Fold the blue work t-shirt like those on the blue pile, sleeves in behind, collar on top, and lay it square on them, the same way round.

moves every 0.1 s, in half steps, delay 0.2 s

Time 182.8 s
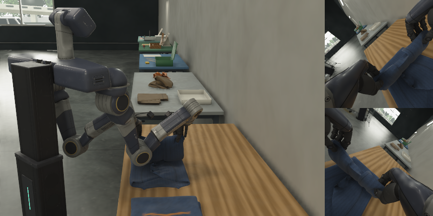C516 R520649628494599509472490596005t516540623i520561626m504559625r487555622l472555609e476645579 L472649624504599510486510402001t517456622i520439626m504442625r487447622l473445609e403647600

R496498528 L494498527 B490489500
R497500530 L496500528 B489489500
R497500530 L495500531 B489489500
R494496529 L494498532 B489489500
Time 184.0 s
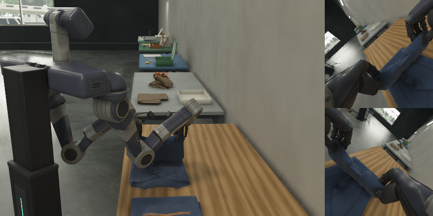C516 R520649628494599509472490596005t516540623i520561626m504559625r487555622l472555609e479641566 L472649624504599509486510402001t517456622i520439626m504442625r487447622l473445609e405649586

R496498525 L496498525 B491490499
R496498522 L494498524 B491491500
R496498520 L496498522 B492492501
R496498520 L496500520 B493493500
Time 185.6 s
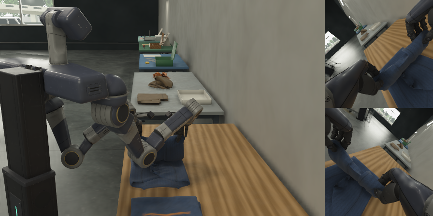C516 R520649628494599509472490596005t516540623i520561626m504559625r487555622l472555609e481637558 L472649624504599510486510402001t517456622i520439626m504442625r487447622l473445609e407649576

R499504496 L497504494
R499510490503500500500 L499510490503500500500
R500516482506500500500 L500518482506500500500
R500522476506500500500 L500522476507500499500
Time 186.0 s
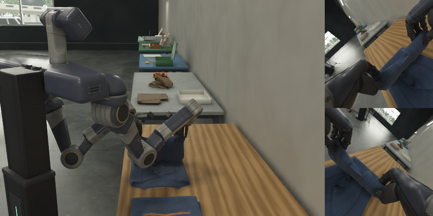C516 R520650627494599509472489596005t516540623i520561626m504559625r487555622l472555609e481637558 L472650624504599510486510402001t517456622i520439626m504442625r487447622l473445609e406649576

R500528473508500500500 L500528473508500500500
R500530473508500500500m501491496 L500530470508500500500
R500532470508500500500r501497500 L499532469508498500500
R502534469508500500500 L499534469508498500500
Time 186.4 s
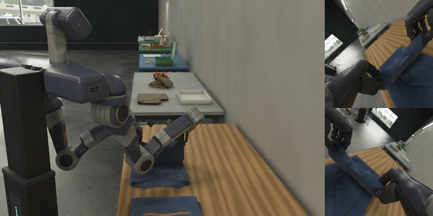C516 R521655622494599515472484595005t516540623i520561626m504559626r487555622l472555609e478641553 L473655619504599516486516402001t517456622i520439626m504442625r487447622l473445609e402651576

R502534469510500502500 L500536470508500500500
R500534470510500502500 L500536470508500500500
R500538473508500500500 L500536473508500500500
R500540476507500499500 L500538476507500499500
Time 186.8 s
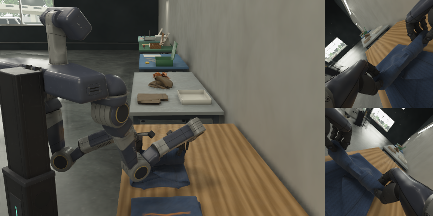C516 R521663616493597521472477593005t516540623i520561626m504559626r487555623l472555609e475646547 L473663613503597522486522403001t517456622i520439626m504442625r487447622l473445609e397652576

R500540479507500499500 L498540477506500500500
R501538480507500499500 L500540479506500500500
R500538479506500500500 L501538480506500500500
R500538479507500502500 L500536482507500502500
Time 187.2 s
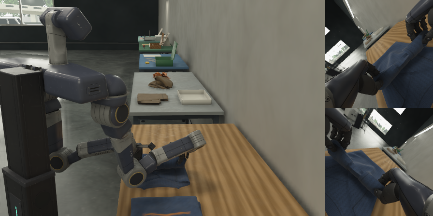C516 R522672611493596527472472592005t516540623i520561626m504559626r487555623l472555609e472649541 L474672608503596527486528405001t517456622i520439626m504442625r487447622l473445609e393653576

R500534482507500502500 L500534482506500500500
R499530484506500500500 L498532483504500499500
R499522487 L498524486503500500500
R499516490501500499500 L498516491503500500500
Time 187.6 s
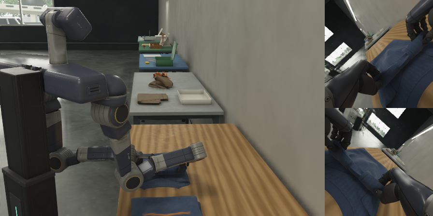C516 R522680607492595531473468591005t516540623i520561626m504559626r487555623l472555609e469651537 L474680604503595532486532406000t517456622i520439626m504442625r487447622l473445609e392653576

hold
hold
hold
L497500500
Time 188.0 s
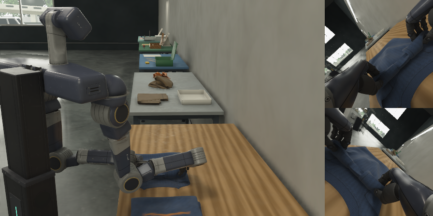C516 R522683606493594532472467590005t516540623i520561626m504559626r487555623l472555609e468652535 L474683602503594534486534407000t517456622i520439626m504442625r487447622l473445609e392653576

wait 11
R499498499 L497498497t502479490
R499498496t501518492i500484494m500494497r500500499l500502500 L499498496t501486494i500514495m500505498r500498500l499498500
R500498494t499504499i501493498m500498499r500504499l500506500 L499498496t499500500i501506498m500501499r500495500l499495500
R500498494t499493501i501500499m500502500r500507499l500507500 L497498494t498511502i501500499m500497500r500492500l500494500
R499496496t498489501i501503499m500505500r501508499l500506500 L497496494t498515502i500496499m500494500r500492499l500491500
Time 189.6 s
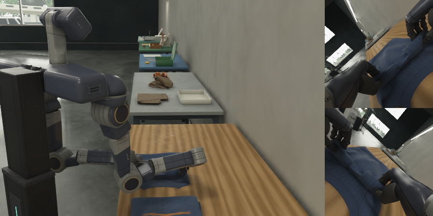C516 R522683606493594532472467590005t516540623i520561626m504559626r487555623l472555609e469652535 L474683602503594533486533407001t517456622i520439626m504442625r487446622l473444609e392653576

R499496496t499492501i500501499m500503500r500504499l501505500 L497496494i500497500m500496500r500495500l500495500
R499496496t499490500i500506499m500506499r500507500l501508500 Lt499511501i500493500m500493500r500493500l500492500
R497498494t500496500i500504500m500503500r500504500l500506500 L499498496t500504500i500496500m500496500r500495500l500495500
R497498494t500494500i500507500m500507500r500507500l500508500 L497498494t500505500i500493500m500494500r500493500l500492500
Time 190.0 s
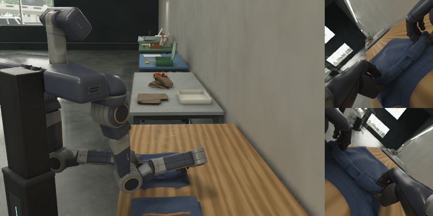C516 R523682605493594532472467590018t515530624i521563625m504564626r488563621l472563609e469652535 L474682601503594533486533407018t515470624i521437625m504437625r487437621l472435609e392653576

Rt500498500m500504500r500504500l500505500 Lt500502500i500497500m500497500r500496500l500496500
R499496496t500494500i500507500m500507500r500507500l500507500 L496496496t500506500i500494500m500494500r500493500l500493500
R499496496
Rr500503500 L499498496
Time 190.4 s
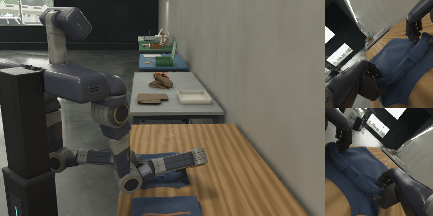C516 R523682604493594533472467590031t515524624i521570625m504570625r487570622l473572609e468652535 L474682600503594533486534407030t515476624i521430625m504430625r487430622l472428609e393653576

hold
hold
hold
hold
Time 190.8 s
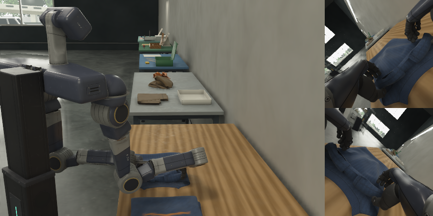C516 R523682603493594532472467590040t515520624i521575625m504575625r487575622l472577609e469652534 L474682599503594533486534407039t515480624i521426625m504426625r487425621l472423609e393653576

R498494491t500498500i500501500m500501500r500501500l500502500 L499494493t500502500i500498500m500498500r500499500l500499500
R499486484t500496500i500504500m500504500r500504500l500504500 L498488486t500504500i500496500m500496500r500497500l500497500
R501476480497500500500 L498476480497500500500r500496500l501496500
R500468482 L497468481494500500500
R499458493492500500500 L496458493492500500500
R498450504489500499500 L496450504489500499500
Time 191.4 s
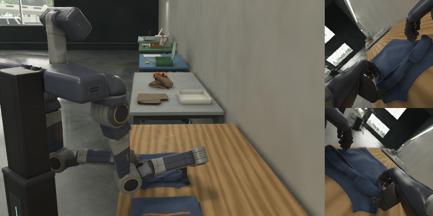C516 R523679601493595532472467590046t515516624i521578625m504578625r487578622l472580609e469652534 L474679597503594533486533407046t515483624i521423625m504423625r487422621l472420609e394653575

R498446518487500498500 L496446517489500499500
R496446525486500499500 L494446527489500499500
R495450534489500499500 L494452535489500499500
R496456541490500498500 L494460541489500499500
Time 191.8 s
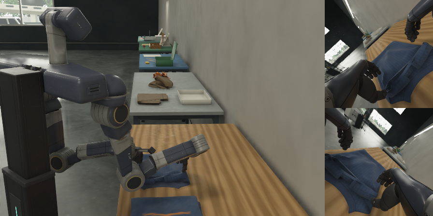C516 R524669601493597525472474593048t515516624i521578625m504578625r487579622l472581609e471650537 L474669597503597525486526404047t515484624i521422625m504422625r487421621l473419609e396652574

R495466548492500500500e517478543 L492466548492500500500
R494472554492500500500 L491472553493500498500e507498499
R493476558492500500500 L490476558493500498500
R491476559492500500500 L490478558493500498500
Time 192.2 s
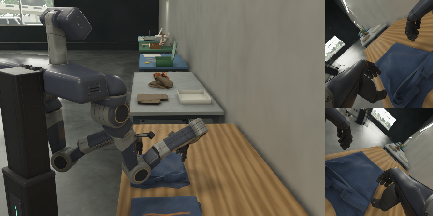C516 R523660609494598517472482594048t515516624i521578625m504579625r487579622l472581609e476646545 L473660605503598517486518403047t515484624i521422625m504422625r487421621l473419609e398652575

R493478558493500498500 L491480559493498498500
R494480556493500498500 L491480556493498498500
R494482551494500500500 L492482551494500500500
R495482545496500498500 L492482545494500500500
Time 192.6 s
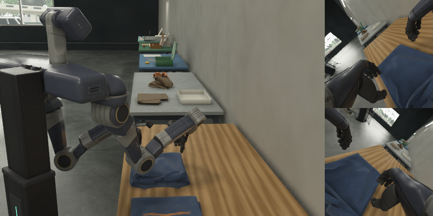C516 R522655622494599510472488595048t515516624i521578625m504579625r487579622l472581609e480641554 L471656618504599511487512402047t515484624i521422625m504422625r487421621l473419609e400651576

R495486534496500498500 L494486535
R496490522 L496490522499500499500
R497492511 L497496511
L497498503500500500500
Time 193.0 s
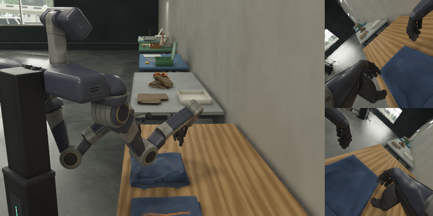C516 R522652632494600506472493596048t515516624i521578625m504579625r487579622l472581609e482635560 L470652628504600507487507401047t515484624i521422625m504422625r487421621l473419609e405650577

hold
hold
hold
hold
R497506494t500501500i500499500m500499500r500499500l500499500 L500506494t500499500i500501500m500501500r500501500l500502500
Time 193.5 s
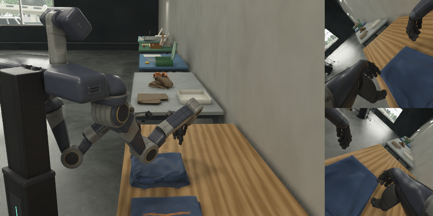C516 R521652633495600506472493596048t515516624i521578625m504579625r487579622l472581609e482634561 L470652629505600506487507401047t515484624i521422625m504422625r487421621l473419609e405650578

R498512489497500500500t500503500i500496500m500496500r500496500l500497500 L501512489497500500500t500497500i500503500m500503500r500504500l500504500
R498522483t501507500i500497500m500498500l500497500 L504520483t501494500m500501500
R497528479497500500500t500503500i500498500m500497500 L504528480497500500500t500497500i500503500m500503500
R496534474497500500500t500504500i500496500m500495500r500496500l500496500 L504534475496500498500t500496500i500504500m500505500r500505500l500504500
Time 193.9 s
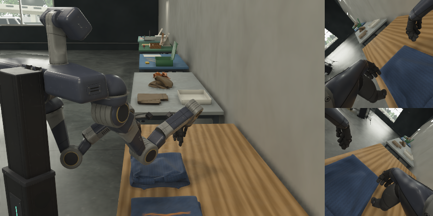C516 R521653632495600505472494596043t515518624i521576625m504576625r487576622l472579609e482635560 L471653628505600505487506401043t515482624i521424625m504424625r487423621l473422609e405650577

R496536471494500500500t500504500i500496500m500495500r500495500l500496500 L506536473494500500500t500497500i500502500m500502500r500505500l500505500
R496538471494500500500i500496500m500495500r500495500l500496500 L507538472494500500500t501487497i500506499m500503499r500505500l500505500
R496538471494500500500t500504500i500496500m500495500r500495500l500496500 L507540469494500500500t500496500i500504500m500505500r500505500l500505500
R497540470494500500500t500504500i500496500m500495500r500495500l500495500 L507542469494500500500t500498500i500504500r500505500l500505500
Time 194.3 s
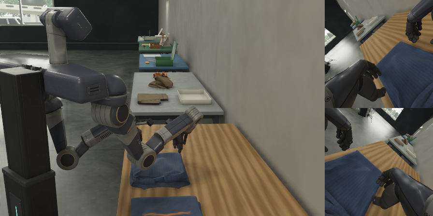C516 R521661626495600502472497596033t515523624i521572625m504571625r487571622l472574609e480639556 L472661623505600502487503401035t515477624i521427625m504427625r487429621l473427609e401651577

R497540470496500498500t500504500i500492500m500495500r500495500l500495500 L506540473496500498500t499497502i500506501m500507501r500505500l500505500
R496542474496500498500t500504500i500496500m500495500r500495500l500494500 L504540475496500498500t500498500i500504500m500505500r500505500l500505500
R497542479494500500500t500504500i500495500m500495500r500495500l501494500 L504542478494500500500t500497500i500505500m500506500r500505500l500505500
R497544484t500504500i500495500m500496500l501495500 L504544486t500497499i500502499m500502499r500504500l500504500
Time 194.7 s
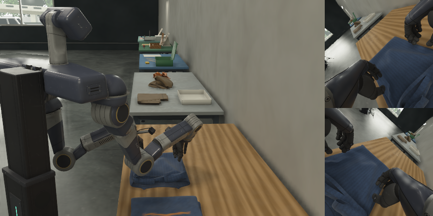C516 R521670620495600498472501596022t515527624i521565625m504565625r487565622l472568609e478643552 L474670616505600499487499401022t515471624i521434626m504434626r487435622l473433609e398652577

R498544491t500504500m500497500r500497500 L500544492t501491498i500505499m500502499l500503500
R499542496t500503499i500499499m500498499r500499500 L499542496t500499500i500503500m500503500
R499536499t500510497i500496499m500496499 L499538499t500498500i500501500m500501500
R497528500t500502500i500499500m500499500 L499528501t501488496i500506498m501504499
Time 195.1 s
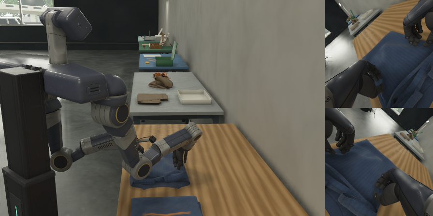C516 R521680617495600496472503596013t515532624i521560625m504560625r487560622l473563609e477645548 L475680614505600497487497401011t516465623i521439625m504438625r487440622l472438609e395653577

R497520500t500506499i500496500m500499500r500494500l500494500 L499520501t499500500i500500501m500501500
Rt501509497i500494498m500498499 Lt500493498i500504499m500503499r500505500l500504500
Rt501508497m500497499r500494500l500494500 Lt499507503i500498501m500499501r500501500l500499500
Rt500502500i500499500m500498500 L499498499t500501501i500500499m500500501r500504500l500504500
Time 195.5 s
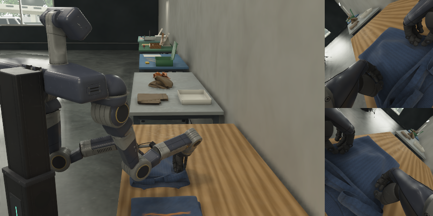C516 R520686617495600496472503596004t516539623i521557625m504558625r487557622l473559610e476646547 L475686614505600497487497401004t515461622i521442625m504441625r487440622l472438609e393653578

Rt500497502i500501501m500500501 Lt501496499i500502500m500502500r500503500
Rt500496502i500501501 Lt501493498i500504499r500504500l500505500
R497502500r500498500l500498500 L499500499t500498499i500502500
R497504500t499498501m500499500 L499504499t500502501i500499501r500502500
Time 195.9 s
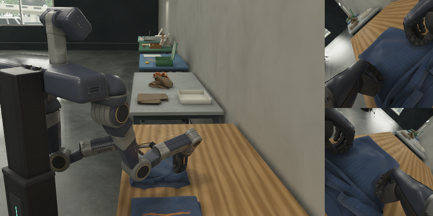C516 R520686617495600496472503596000t516541623i521555624m504556625r487553622l473555610e476646547 L475686614505600497487497401001t516459622i521443624m504443625r487445622l472443609e392653578

R499506499t499498500r500498500 L499508499t499504501
R499508499l500499500 L497508500t500504501l500501500
R499506499t500499500r500499500 L497506500t500503501r500501500
Li500499500
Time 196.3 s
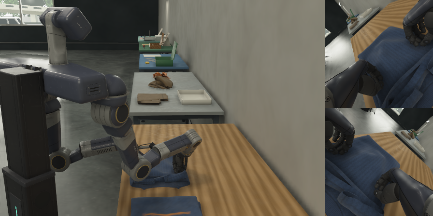C516 R520687617495600496472503596001t515539623i521555625m504555625r487551622l472553610e476646547 L475687614505600497487498401001t515460623i521444625m504444624r487447622l472445609e392653578

R499502499t500499501 Lt500502501m500499501
Li500498501
Rt500498501 Lt500502501
hold
Lm500500501l500501500
Rm500501500r500501500 L497502497l501500500
R500502494t500496500i500503501m500503500r500505500l500505500 L497502494t499504500i500496500m500497500r500496500l500496500
R500502492t500493500i500508501m500508501r500507500l500510500 L498502491t499508500i500493500m500493500r500489500l500490500
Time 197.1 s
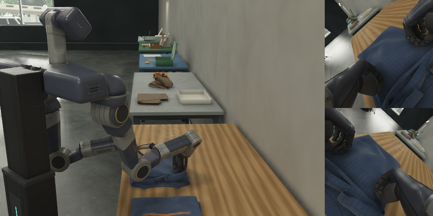C516 R520687617495600496472502596002t515538624i521555625m504555625r487550622l472553610e476646547 L475687614505600497487498401003t516462624i521444625m504444625r487448622l472446609e392653578

R501500489t500490501i500511501m500510501r500511500l500513500 L496502490t500510500i500491500m500491500r501491500l500488500
R501502489r500512500l501506499 L496502490t500509501i500492501m500493501r500491500l500493500
R500502492t499488500i500511500m500511500r501512500l500510500 L498502491t500512501i500489501m500490501r500488500l500492500
R502502493i500509500m500509500r500513500l500507500 L498502491t500512501i500489501m500490501r500488500l500492500
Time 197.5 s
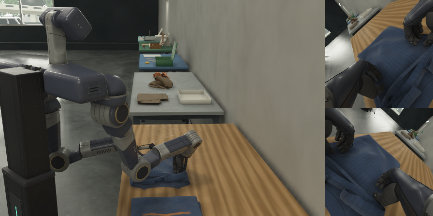C516 R521687616495600496472502596016t515532624i521562625m504562625r488559621l472564610e476646546 L475687612505600497487498401016t515468623i521438625m504437624r488439621l472435609e392653578

R500502492t499487500i500512500m500513501r500515500l500509500 L498502491t500513500i500488500m500488500l500492500
R500500492t500489500i500510500m500510501r500513500l500506500 L496502493t500511500i500490499m500489500r500494500l500494500
R500500492t500488500i500512500m500512501r500512499l500507500 L496504493t500511500i500490500m500489501r500494500l500494500
R502502493t500488499i500513500m500512500r500511499l500507500 L496504493t500512500i501489500m500488501r500491500l500493500
